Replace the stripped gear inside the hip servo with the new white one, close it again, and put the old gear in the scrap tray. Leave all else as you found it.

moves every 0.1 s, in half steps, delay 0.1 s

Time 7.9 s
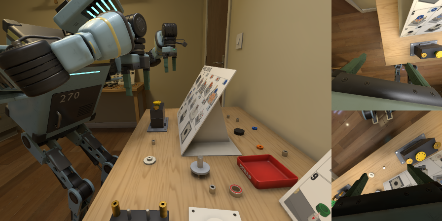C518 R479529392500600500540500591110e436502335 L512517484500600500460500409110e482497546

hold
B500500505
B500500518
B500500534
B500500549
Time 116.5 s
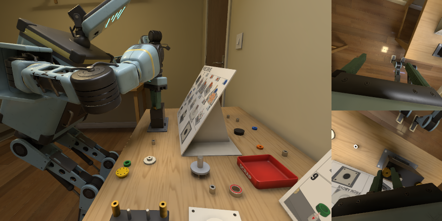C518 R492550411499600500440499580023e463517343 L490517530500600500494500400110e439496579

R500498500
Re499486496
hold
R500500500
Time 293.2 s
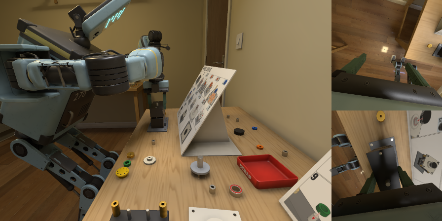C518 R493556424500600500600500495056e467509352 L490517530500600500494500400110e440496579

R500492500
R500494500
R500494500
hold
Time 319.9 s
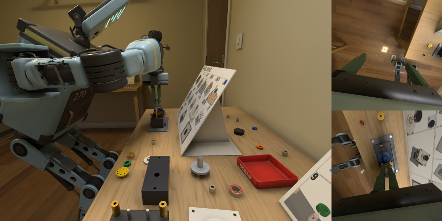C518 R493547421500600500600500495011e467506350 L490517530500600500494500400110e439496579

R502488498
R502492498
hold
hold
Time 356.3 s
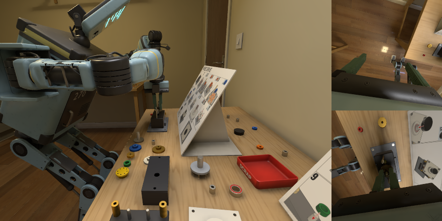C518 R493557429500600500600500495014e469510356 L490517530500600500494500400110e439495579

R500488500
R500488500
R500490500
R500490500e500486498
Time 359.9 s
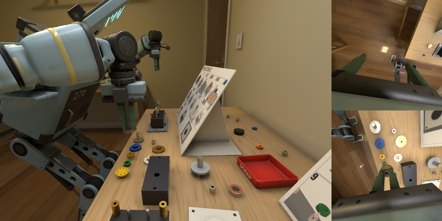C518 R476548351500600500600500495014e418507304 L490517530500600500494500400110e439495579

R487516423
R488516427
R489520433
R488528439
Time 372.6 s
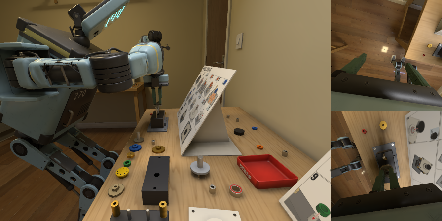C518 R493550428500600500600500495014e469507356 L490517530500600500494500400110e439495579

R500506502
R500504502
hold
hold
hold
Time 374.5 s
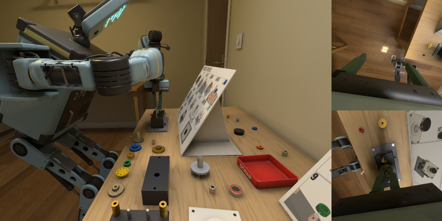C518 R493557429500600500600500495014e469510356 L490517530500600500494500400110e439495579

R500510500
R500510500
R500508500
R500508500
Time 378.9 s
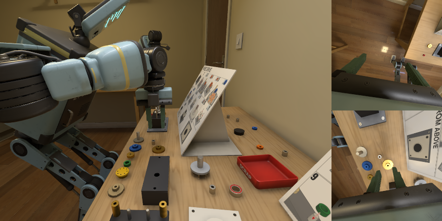C518 R495557369500600500600500497032e440511316 L489517530500600500494500400110e439495579

R501554496
R500546502
R498538502
R500528500e500504500
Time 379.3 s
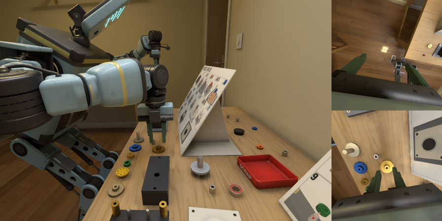C518 R495570367500600500600500498032e438516315 L490517530500600500494500400110e439495579

R500516500
hold
hold
hold
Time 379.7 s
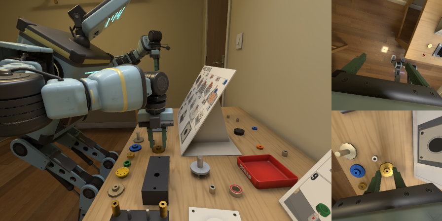C518 R495573367500600500600500498032e438516315 L490517530500600500494500400110e439496579

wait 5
R500502500
R502506502
R502508502
R502508502
hold
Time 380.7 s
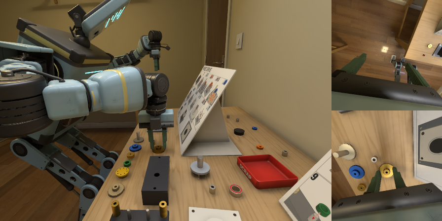C518 R495574368500600500600500498032e438517315 L490517530500600500494500400110e439496579

hold
hold
R500500500500500500494
hold
R500500500500500500494
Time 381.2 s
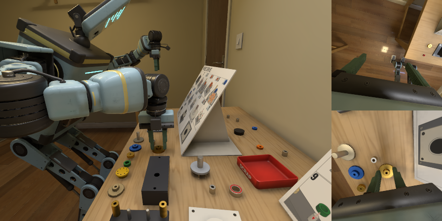C518 R495574368500600500600500498028e439517315 L490517530500600500494500400110e439496579

hold
R500500500500500500494
hold
R500500500500500500494
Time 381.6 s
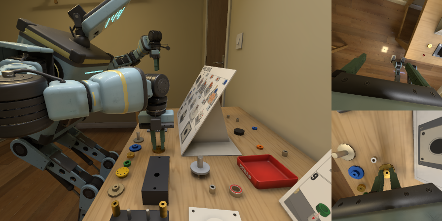C518 R495574368500600500600500498017e439517315 L490517530500600500494500400110e439496579

hold
hold
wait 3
R500488500
R500476500
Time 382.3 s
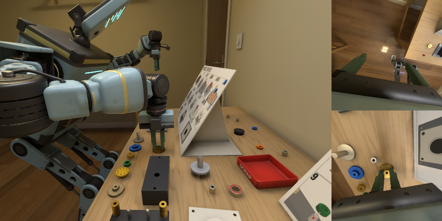C518 R495574368500600500600500498016e439517315 L490517530500600500494500400110e439496579

R500462500
R498454500
R498446500500502500500
R498440500
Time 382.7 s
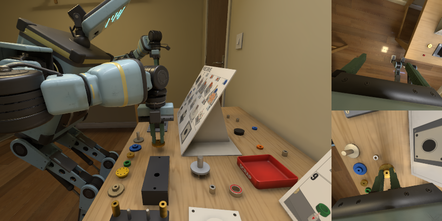C518 R495567368500600500600500498016e439514315 L490517530500600500494500400110e439496579

R500434508
R500434520
R500442541
R497454560500502500500e536476530
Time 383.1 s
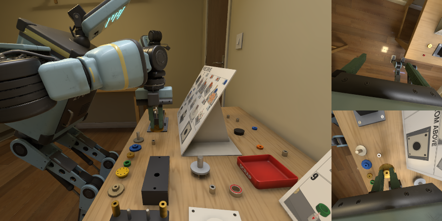C518 R495551371500600500600500497016e442509317 L490517530500600500494500400110e439495579

R498470574e542480537
R497480580
R497484580
R497480580500502500500
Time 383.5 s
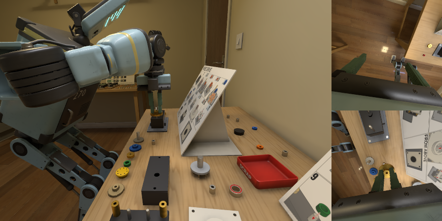C518 R494546385500600500600500496016e449506324 L489517530500600500494500400110e439495579

R497486580
R497492580
R498498578
R500500575
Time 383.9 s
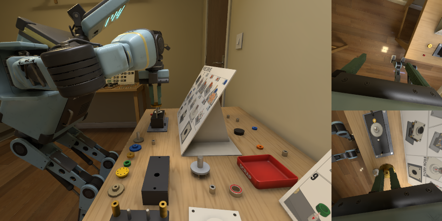C518 R493543404500600500600500496016e461504338 L490517530500600500494500400110e439495579

R499504569e530492551
R499508559500502500500
R498520543
R499530527
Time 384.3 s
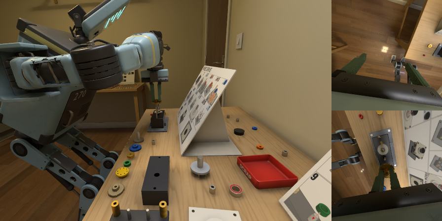C518 R493544417500600500600500495016e465504347 L490517530500600500494500400110e439496579

R498534513
R499526504
R500514500
hold
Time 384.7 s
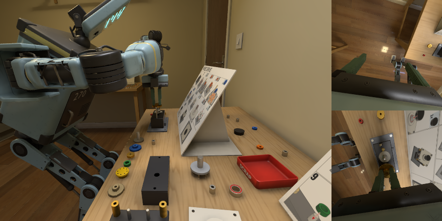C518 R493550421500600500600500495016e466507349 L490517530500600500494500400110e439496579

hold
R500500500
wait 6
R500502500
R502504502
R503506504
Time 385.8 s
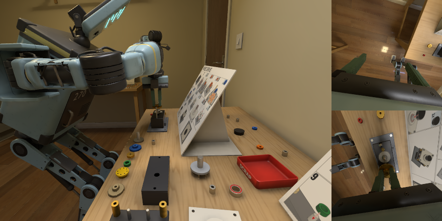C518 R493551421500600500600500495016e466507349 L490517530500600500494500400110e439496579

R503504504
hold
R500500500
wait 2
R500500500
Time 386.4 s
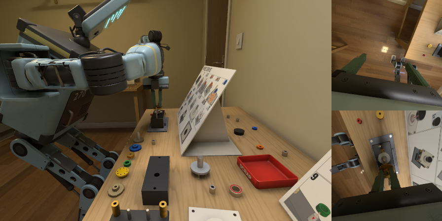C518 R493552421500600500600500495016e467508350 L490517530500600500494500400110e439496579

R498502500
R498504498
R498504498
R498506500
R500508500
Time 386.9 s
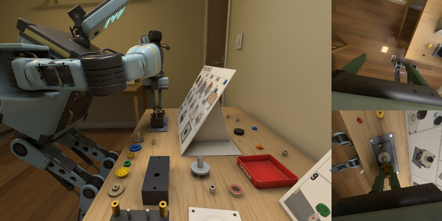C518 R493553421500600500600500495016e466508349 L490517530500600500494500400110e439496579

R500508500
R500510500
R500510500
R498510500
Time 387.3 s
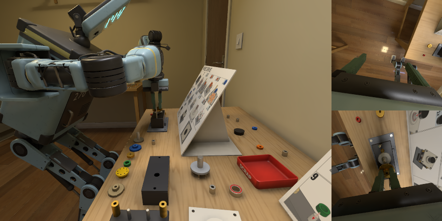C518 R493555421500600500600500495016e466509349 L490517530500600500494500400110e439496579

R500510500
R500510500
R500508502
R500506502
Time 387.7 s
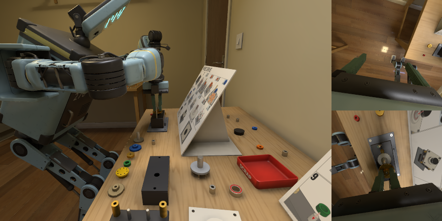C518 R493557421500600500600500495016e466510349 L490517530500600500494500400110e439496579

R500506500
R500506500
R500506500
hold
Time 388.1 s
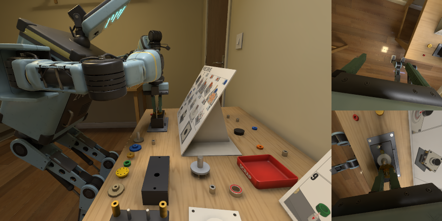C518 R493558421500600500600500495016e466511349 L490517530500600500494500400110e439496579

R500504500
hold
hold
R500500500
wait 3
R500500500500500500518
hold
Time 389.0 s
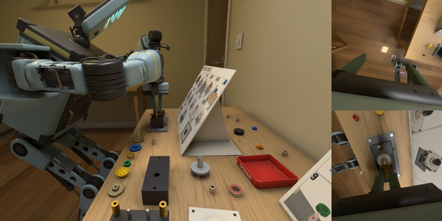C518 R493558421500600500600500495017e466511349 L490517530500600500494500400110e439496579

hold
hold
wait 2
R500490500
R500478500
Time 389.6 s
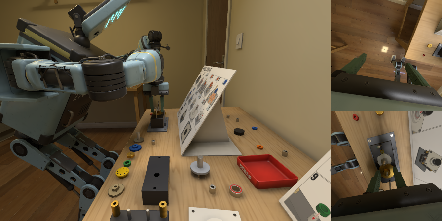C518 R493558421500600500600500495034e466511349 L490517530500600500494500400110e439496579

R500466500
R500458498
R497450493
R492448481
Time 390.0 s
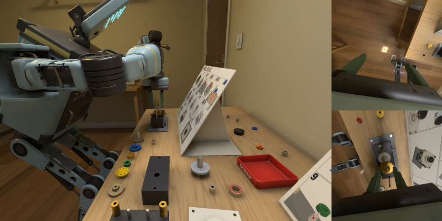C518 R493552421500600500600500495034e466508349 L490517530500600500494500400110e439496579

R482466459
R474486440
R470496428
R469500424
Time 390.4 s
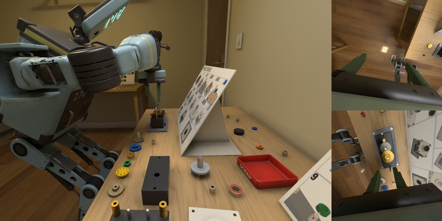C518 R489544413500600500600500495034e463505342 L490517530500600500494500400110e439496579

R467506421
R466510419500502500500
R466518419e436506431
R468524419e433506437
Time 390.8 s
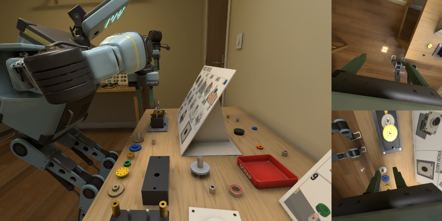C518 R483545396501600500600499494034e452507326 L490517530500600500494500400110e439496579

R473526422e432510444
R476530429e434512452
R478542439
R480554451
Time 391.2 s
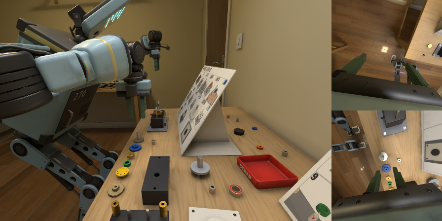C518 R477551379501600500600499494034e437509313 L490517530500600500494500400110e439495579

R488560468
R493560485
R497554496
R502546500500502500500
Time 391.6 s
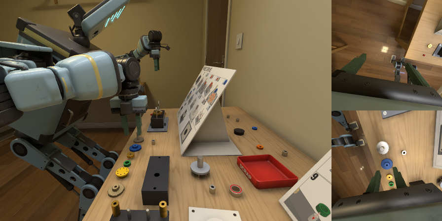C518 R474563371500600500600500494034e429513309 L489517530500600500494500400110e439495579

R502538500
R502530500500500500500
R500516500
hold
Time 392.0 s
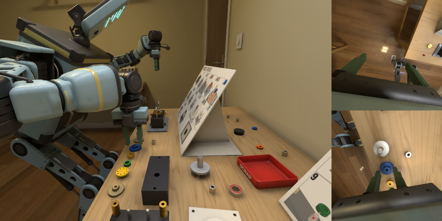C518 R474572371500600500600500493034e428516309 L490517530500600500494500400110e439495579

hold
hold
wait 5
R502502502
R503506504
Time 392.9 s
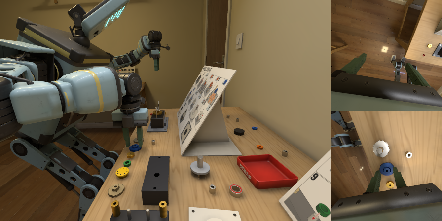C518 R474573371500600500600500493034e428517309 L490517530500600500494500400110e439495579

R500508502
R500506502
R500504500
hold
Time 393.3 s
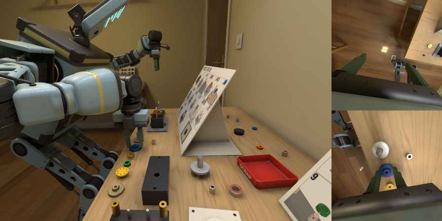C518 R474574372500600500600500493034e429517309 L490517530500600500494500400110e439495579

hold
hold
R500500500500500500494
hold
R500500500500500500494
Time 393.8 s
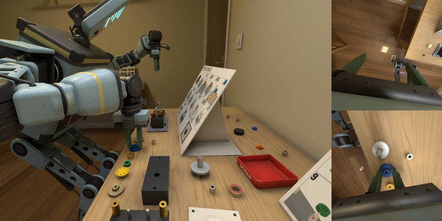C518 R474574372500600500600500493028e429517309 L490517530500600500494500400110e439495579

hold
R500500500500500500494
hold
R500500500500500500494
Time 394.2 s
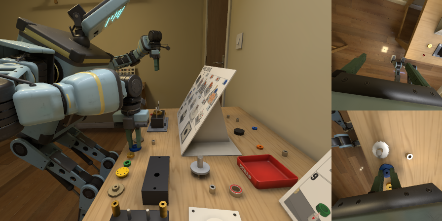C518 R474574372500600500600500493018e429517309 L490517530500600500494500400110e439495579

hold
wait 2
R500490502
R500482502
R500472500
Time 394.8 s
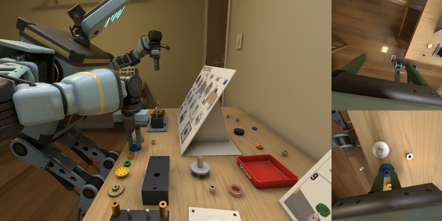C518 R474573372500600500600500493018e429517309 L490517530500600500494500400110e439495579

R500466500
R500460500e504480499
R500456500e506476501
R500448502
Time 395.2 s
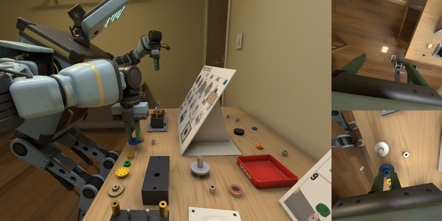C518 R474566372500600500600500493018e429514309 L490517530500600500494500400110e439495579

R501444504
R505444513
R511444526
R518452539
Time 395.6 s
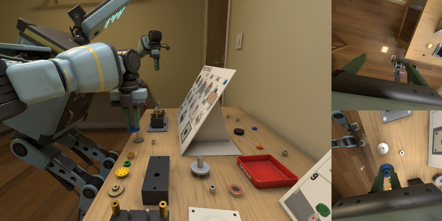C518 R475554373500600500600500493018e431510310 L489517530500600500494500400110e439496579

R522464551
R525476558
R528482564500498500500
R529484568e556486550
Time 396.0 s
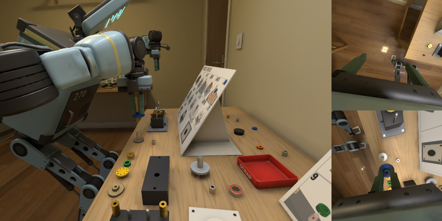C518 R479546383500600500600500493018e442507317 L490517530500600500494500400110e439496579

R527484568
R525488568
R523494569
R523496569
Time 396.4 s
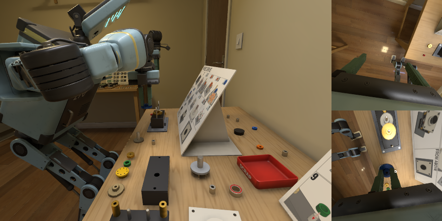C518 R485543398500600500600500494018e454505330 L489517530500600500494500400110e439495579

R521498567
R519500566
R518500562
R517500558
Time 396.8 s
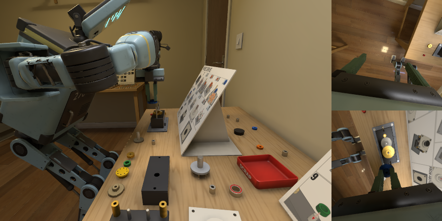C518 R489542413500600500600500494018e463504343 L490517530500600500494500400110e439495579

R514502554
R511508549
R509516539e513500534
R509526525e508506519
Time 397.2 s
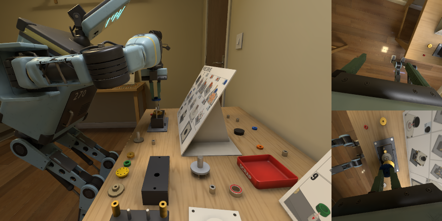C518 R492543425500600500600500494018e468504354 L490517530500600500494500400110e439495579

R506532511e503512507
R500530502
R500522500
R500514498
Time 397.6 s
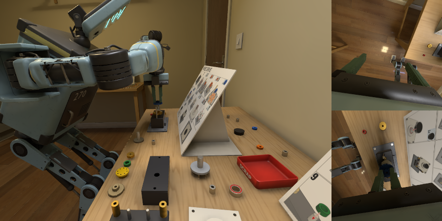C518 R493549429500600500600500494018e469506356 L490517530500600500494500400110e439496579

hold
hold
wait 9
R500502500
R500504500
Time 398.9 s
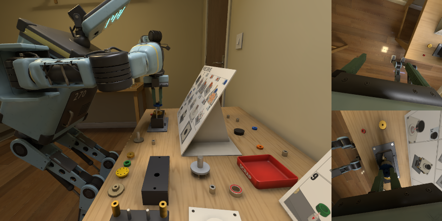C518 R493551428500600500600500494018e469507356 L490517530500600500494500400110e439496579

R500506500
R500506500
R498506500
R498506500
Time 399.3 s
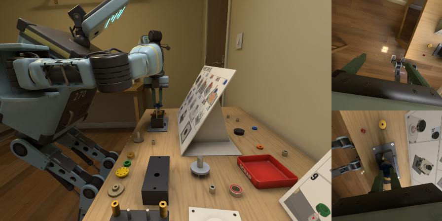C518 R493552428500600500600500494018e469507356 L490517530500600500494500400110e439496579

R500508500
R500512500
R498510500
R498510500
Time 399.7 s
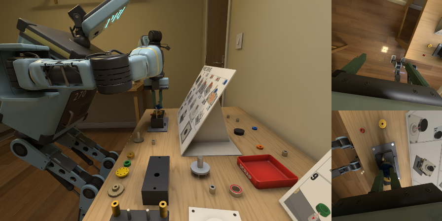C518 R493554428500600500600500494018e469508356 L490517530500600500494500400110e439496579

R498510500
R498510500
R498508500
R498508500
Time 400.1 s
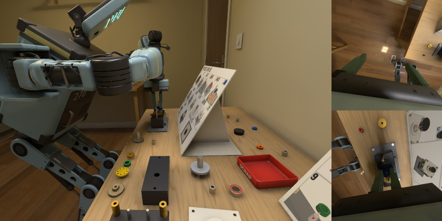C518 R493556428500600500600500494018e469509356 L490517530500600500494500400110e439496579

R498506500
R500504500
hold
hold
R500504500500500500516
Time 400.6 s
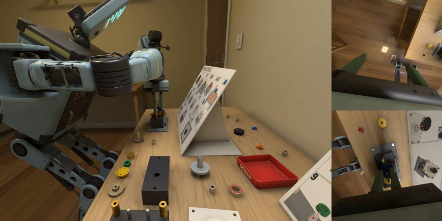C518 R493557428500600500600500494018e469510356 L489517530500600500494500400110e439496579

hold
hold
hold
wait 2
R500488500
